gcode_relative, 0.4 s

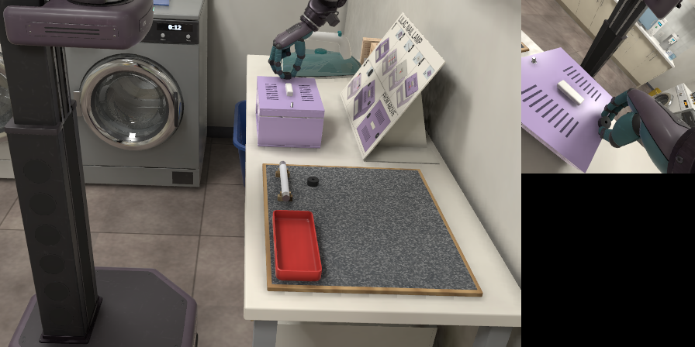R 490 252 127, 1 1 -100, -98 -19 -1, 17, tips 15 29 124, 23 61 125, 6 61 125, -10 43 56, -22 42 51. Base. Camera 369 -1260 685, 4 86 -50, 100 -1 5

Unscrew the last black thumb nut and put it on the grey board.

G91 G1 X0.4 Y-0.4 Z3.5 A0.0 B0.0 C21.2 S2.4
